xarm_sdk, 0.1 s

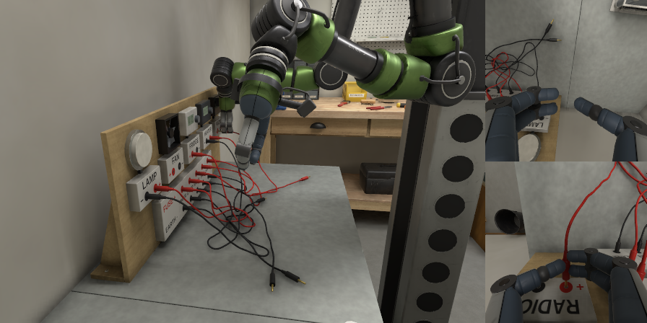R 496 -270 962, -2 0 -100, -10 100 0, 2, tips 0 -9 126, 12 10 130, -12 10 130. L 316 389 1075, 22 0 -97, 0 100 0, 20, tips 0 19 129, 12 -18 130, -12 -18 130. Base. Camera 225 874 1252, 18 -93 -33, -98 -18 -2
right.set_servo_cartesian([496.0, -270.2, 961.5, -179.8, -0.9, -174.5])
right.set_gripper_position(14)
right.move_thumb(0.0, -9.4, 126.4)
right.move_index(11.5, 9.5, 129.8)
right.move_middle(-11.5, 10.0, 130.2)
left.set_servo_cartesian([315.8, 388.9, 1074.9, -179.9, 12.8, -179.8])
left.set_gripper_position(137)
left.move_thumb(0.0, 19.4, 129.2)
left.move_index(11.5, -18.0, 130.5)
left.move_middle(-11.5, -18.3, 130.5)
base.move(0.0, 0.0, 0.0)

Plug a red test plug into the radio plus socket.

right.set_servo_cartesian([500.0, -270.1, 960.9, -179.8, -0.9, -174.5])
right.set_gripper_position(0)
right.move_thumb(0.0, -3.4, 123.0)
right.move_index(11.5, 2.6, 125.7)
right.move_middle(-11.5, 2.1, 126.0)
left.set_servo_cartesian([315.9, 388.9, 1074.8, -179.9, 12.8, -179.8])
left.move_index(11.5, -18.5, 130.2)
left.move_middle(-11.5, -18.9, 130.3)
base.move(0.1, 0.0, 0.0)
